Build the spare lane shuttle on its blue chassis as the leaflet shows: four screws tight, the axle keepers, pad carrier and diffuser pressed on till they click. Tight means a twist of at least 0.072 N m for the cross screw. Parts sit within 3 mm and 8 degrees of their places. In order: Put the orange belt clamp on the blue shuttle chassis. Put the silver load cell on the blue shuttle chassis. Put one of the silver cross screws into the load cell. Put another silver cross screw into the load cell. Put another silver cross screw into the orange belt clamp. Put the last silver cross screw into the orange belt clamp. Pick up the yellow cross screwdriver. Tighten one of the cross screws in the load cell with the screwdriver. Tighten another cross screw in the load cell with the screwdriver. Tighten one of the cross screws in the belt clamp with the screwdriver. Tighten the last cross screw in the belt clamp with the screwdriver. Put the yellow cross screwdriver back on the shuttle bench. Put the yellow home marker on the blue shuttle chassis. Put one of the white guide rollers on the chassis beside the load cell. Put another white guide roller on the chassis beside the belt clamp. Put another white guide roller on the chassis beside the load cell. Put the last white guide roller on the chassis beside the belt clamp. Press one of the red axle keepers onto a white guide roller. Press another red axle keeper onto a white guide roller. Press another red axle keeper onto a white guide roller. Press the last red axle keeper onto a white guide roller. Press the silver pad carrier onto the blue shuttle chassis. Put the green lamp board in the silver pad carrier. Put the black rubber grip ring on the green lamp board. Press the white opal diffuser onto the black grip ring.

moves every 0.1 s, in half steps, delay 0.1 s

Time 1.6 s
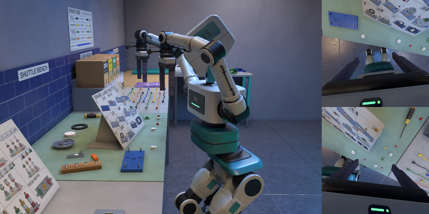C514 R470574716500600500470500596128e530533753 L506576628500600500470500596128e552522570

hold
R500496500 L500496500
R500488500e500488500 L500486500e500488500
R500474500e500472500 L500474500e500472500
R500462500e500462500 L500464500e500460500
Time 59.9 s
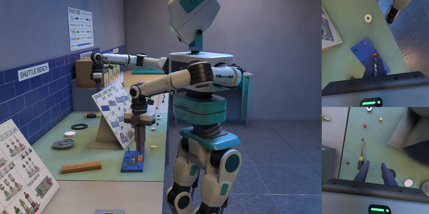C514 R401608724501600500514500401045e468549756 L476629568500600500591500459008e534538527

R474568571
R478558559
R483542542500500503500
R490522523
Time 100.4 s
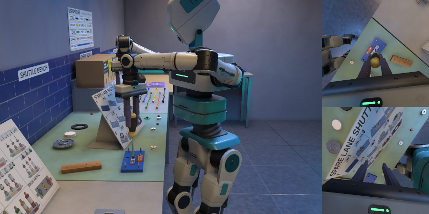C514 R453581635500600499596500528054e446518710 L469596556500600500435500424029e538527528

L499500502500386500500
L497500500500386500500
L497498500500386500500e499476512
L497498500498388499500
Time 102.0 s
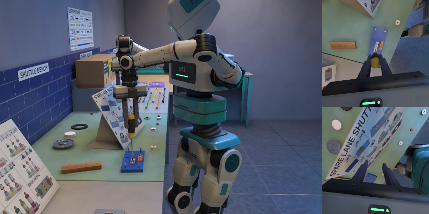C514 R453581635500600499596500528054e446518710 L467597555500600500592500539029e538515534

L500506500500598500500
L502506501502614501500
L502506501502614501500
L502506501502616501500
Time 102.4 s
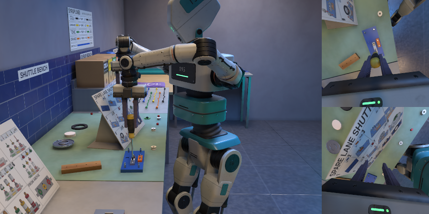C514 R453581635500600499596500528054e446518710 L468597556500600500596500473029e538518532

L502506501502616501500e502516491
L502506501502616501500
L502508501502616501500
L503508500502616501500
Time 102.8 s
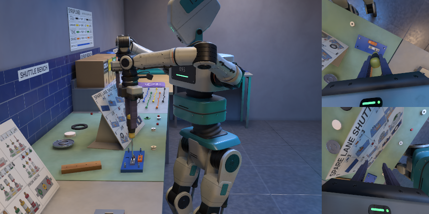C514 R453581635500600499596500528054e446518710 L468597556500600499542499409029e538522530

L503508500503616500500
L503508500503616500500
L503508500503612500500e503514492
L503508500503586500500
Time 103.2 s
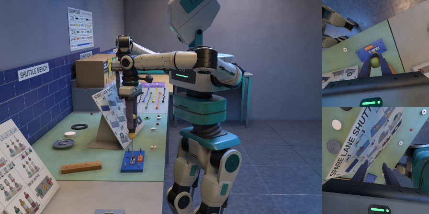C514 R453581635500600499596500528054e446518710 L468597556500600499460500408029e538526528

L502508501501554498500
L502508501501528498500
hold
L502508501
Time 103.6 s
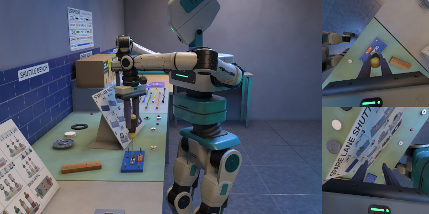C514 R453581635500600499596500528054e446518710 L469597555500600500433500426029e538527528

hold
L502508501501502498500
L500504503501492498500
L500498503501484498500
L502482501503486500500
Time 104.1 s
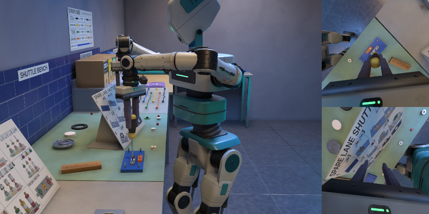C514 R453581635500600499596500528054e446518710 L468597556500600499436500423029e538527528

L502466501502486501500
L500472497500456500500
L498488496498424499500
L496498495500410500500
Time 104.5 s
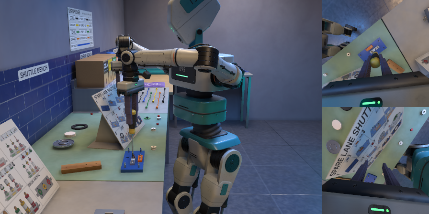C514 R453581635500600499596500528054e446518710 L469592555500600500459500409029e539525528

L498498493500408500500e504482505
L500498493500406500500
L498498496500406500500
L496498495500408500500
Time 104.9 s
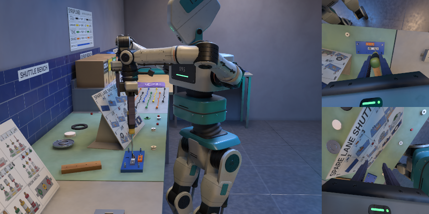C514 R453581635500600499596500528054e446518710 L468592554500600500527500404029e539521530

L498498493500408500500
L499496494498406499500e503480510
L499496494498406499500
L498498496500406500500
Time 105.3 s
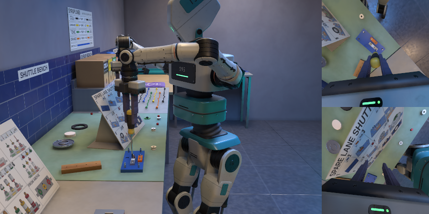C514 R453581635500600499596500528054e446518710 L468591553500600500583500445029e539519531

L498498496500414500500
L500498497500446500500
hold
hold
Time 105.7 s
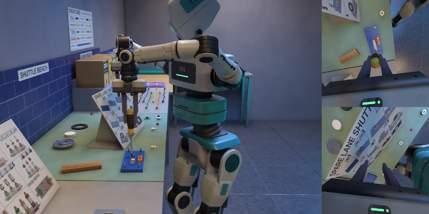C514 R453581635500600499596500528054e446518710 L467591552500600500600500492029e539516532

hold
L501514496
L502526494
L502528494
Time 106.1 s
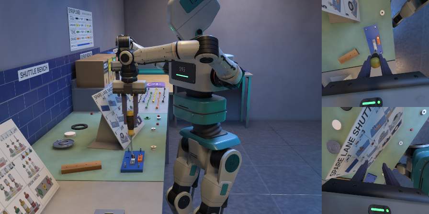C514 R453581635500600499596500528054e446518710 L468593552500600500600500492029e540516532

L501522498
L502512501
L500506500
hold
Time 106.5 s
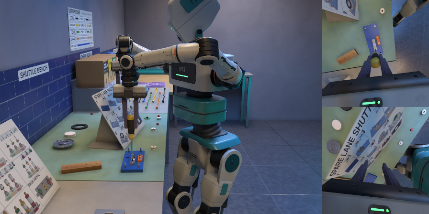C514 R453581635500600499596500528054e446518710 L468596551500600500600500492029e539518531

hold
L500506500500546500500
L502506501500594500500e498512496
L502506501500612500500
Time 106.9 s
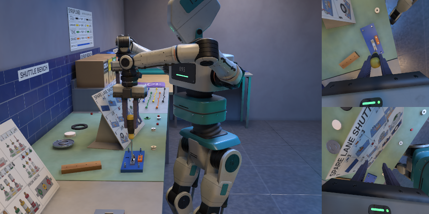C514 R453581635500600499596500528054e446518710 L468596551500600500595500469029e539519531

L502506501500612500500
L503506500500612500500
L501506498501614498500
L501506498501614498500
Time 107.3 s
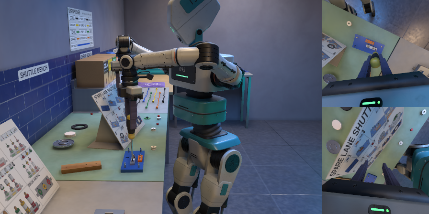C514 R453581635500600499596500528054e446518710 L468596552500600500540500408029e539522529

L501506498500612500500e502510494
L503506500502612501500
L501506498500614500500
L501506498501614498500
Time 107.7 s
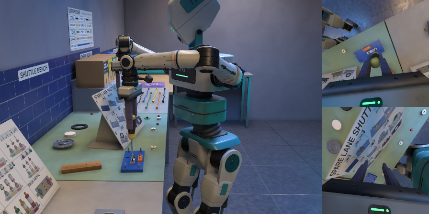C514 R453581635500600499596500528054e446518710 L468596551500600500458500409029e540525528

L500504497501612498500
L501504498502612501500
L501504498502614501500e502512494
L500504497500614500500
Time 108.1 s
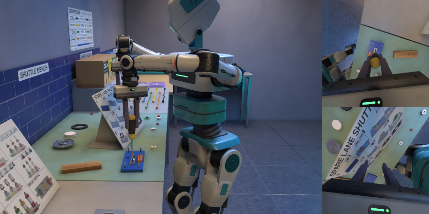C514 R453581635500600499596500528054e446518710 L469596551500600500404500471029e539529526

L498504499501614498500
L498504499501612498500
L500504500500612500500e498508499
L500504500500614500500
